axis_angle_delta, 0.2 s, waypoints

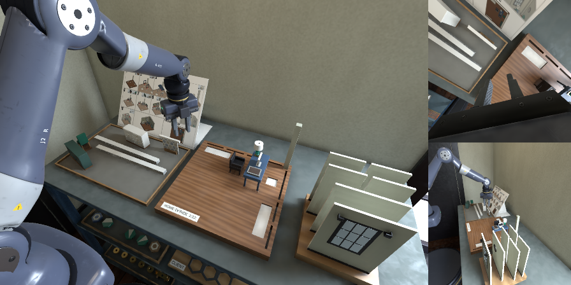R 600 -40 181, 0 0 -100, 79 -62 0, 34. Base. Camera 56 -373 660, 71 28 -65, 37 -93 1

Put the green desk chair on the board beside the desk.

position: -0.6 4.7 0.2; rotation: 0.02 0.01 -1.00 8.2
base: 0.0 0.1 0.0
